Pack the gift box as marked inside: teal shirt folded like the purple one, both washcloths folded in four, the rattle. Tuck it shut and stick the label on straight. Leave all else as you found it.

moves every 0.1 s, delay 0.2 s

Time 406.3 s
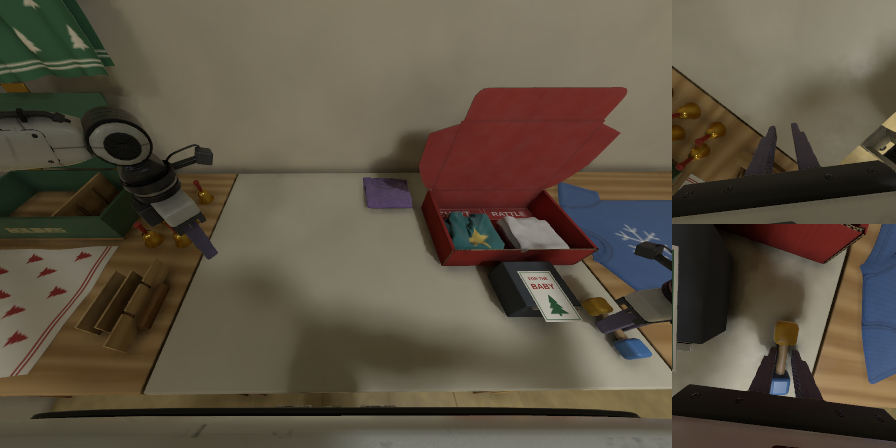C550 R657636288518598501598482507022e637540219 L429605320500600500576500435028e377518269 E500550

hold
R500500500500500500495
hold
R500500500500500500495
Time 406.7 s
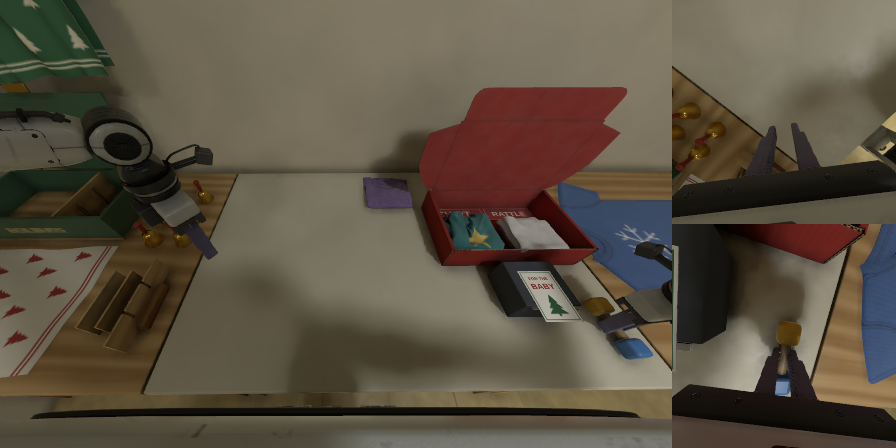C550 R657636288518598501598482507016e637540219 L429605320500600500576500435028e377518269 E500550

hold
R500500500500500500495
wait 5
R500493501
R500484501
R500475502
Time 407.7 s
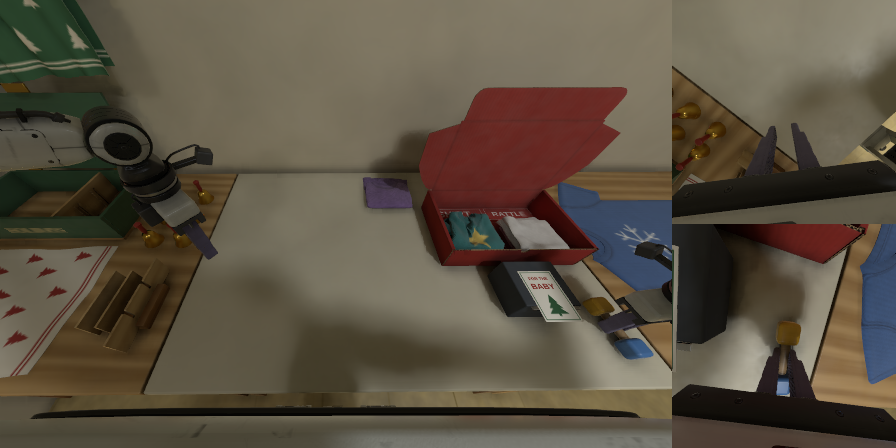C550 R657635288518598502598482507015e637540218 L429605320500600500576500435028e377518269 E500550

R501471503
R500470503499498500500
R499471504499496499500
R498472511500493498500
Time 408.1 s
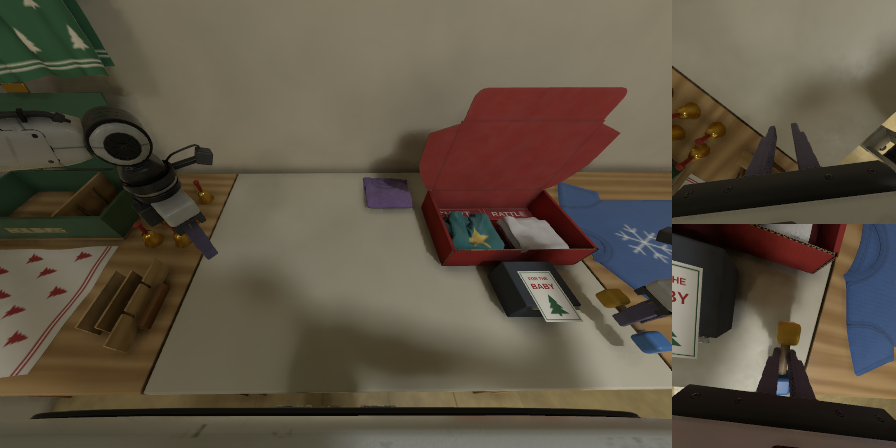C550 R657623290518598502598482508015e637540216 L429605320500600500576500435028e377518269 E500550

R496473518501489497500
R495477523501488497500
R495482525500488496500
R495489525501486497500
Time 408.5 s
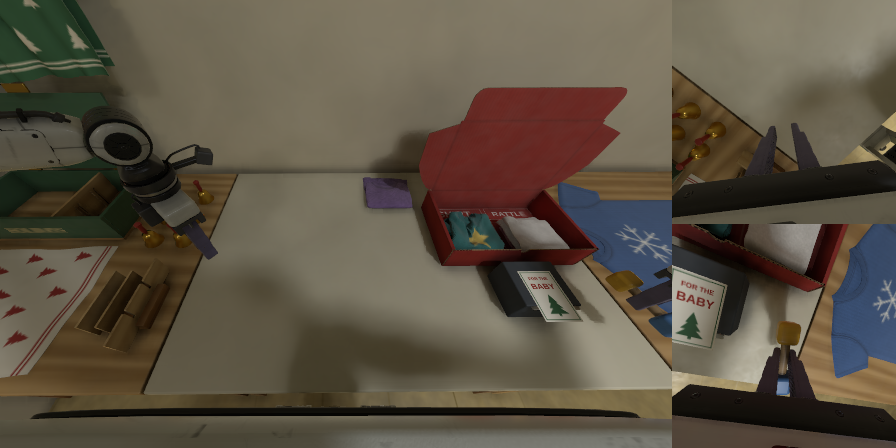C550 R656612296521598506595478522015e637539218 L429605320500600500576500435028e377518269 E500550

R494496524502485497500
R494499524502485498500
R493499524502485498500
R493499524502485498500
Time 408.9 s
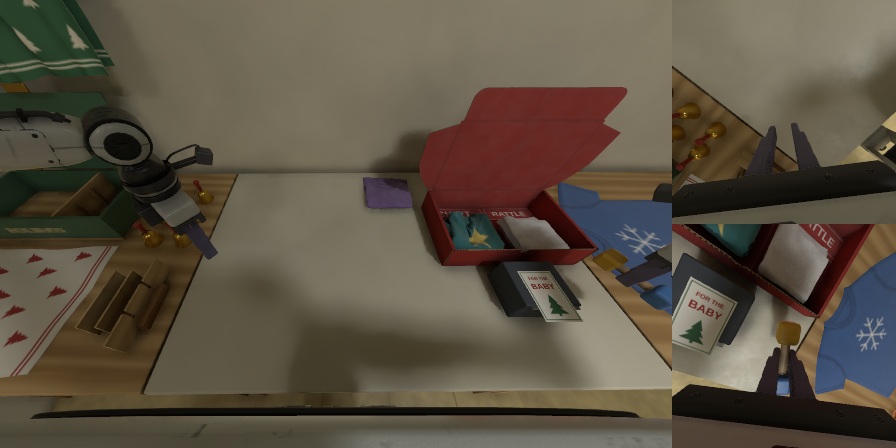C550 R653609307524596512587474542015e638537225 L429605320500600500576500435028e377518269 E500550

R494499523502485498500
R494499523502485498500
R494499524502485498500
R493498525502485498500
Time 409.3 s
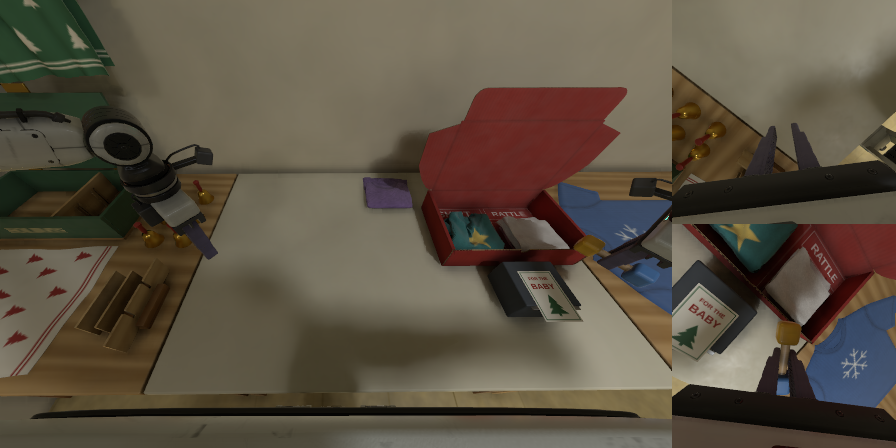C550 R650609318523595520574470560015e638536230 L429605320500600500576500435028e377518269 E500550

R494498525502485498500
R494499525502485498500
R495499526502485498500
R495499527503485498500
